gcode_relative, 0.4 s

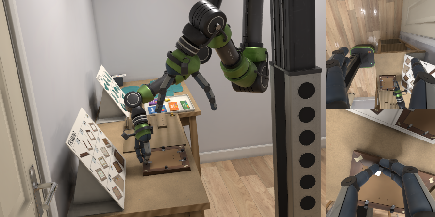R 504 4 844, 5 0 -100, 41 -91 3, 3, tips 0 -12 146, 12 6 145, -12 10 147. L 358 497 1192, 2 2 -100, 99 -14 2, 126, tips 0 75 145, 12 -74 147, -12 -74 147. Base. Camera 451 1565 1502, -3 -96 -28, -99 6 -11

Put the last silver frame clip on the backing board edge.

T1 G91 G1 X0.4 Y-0.3 Z-2.0 A0.0 B0.0 C0.0 S0.0
